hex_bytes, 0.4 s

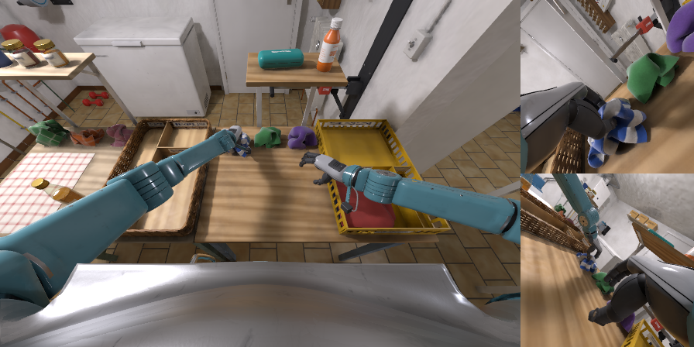R 173 508 330, -27 91 32, -58 -42 69, 62, tips 15 8 125, 21 85 126, 4 85 125. L -99 598 549, 3 97 24, -8 24 -97, 4, tips 17 -42 121, 20 -61 125, 4 -60 124. Base. Head 0 57. Camera 661, 0 84 54, 100 0 0

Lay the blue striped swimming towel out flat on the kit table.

8008008008008008005A08008008008008008008008008008167E56388747F4805FFF8067F47F87FB80D8048008107FF800800800800800
